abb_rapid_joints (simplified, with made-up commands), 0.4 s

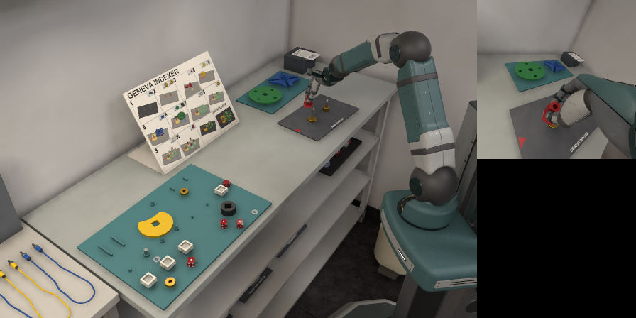R joints 78 29 97 11 31, 226 -628 125, 34 -9 -94, -21 -98 2, 15, tips 15 32 124, 21 62 125, 4 62 125. Torso joints 592. Base. Camera 654 828 960, -9 -80 -60, -99 11 -1
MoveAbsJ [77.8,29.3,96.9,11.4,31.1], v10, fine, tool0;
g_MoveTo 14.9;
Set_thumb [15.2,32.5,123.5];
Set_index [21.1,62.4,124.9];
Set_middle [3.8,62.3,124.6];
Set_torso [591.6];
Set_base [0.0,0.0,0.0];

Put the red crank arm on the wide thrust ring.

MoveAbsJ [80.9,33.2,93.4,11.1,30.1], v150, fine, tool0;
g_MoveTo 0.0;
Set_thumb [16.5,47.5,118.5];
Set_index [20.0,52.1,120.9];
Set_middle [4.1,56.9,122.6];
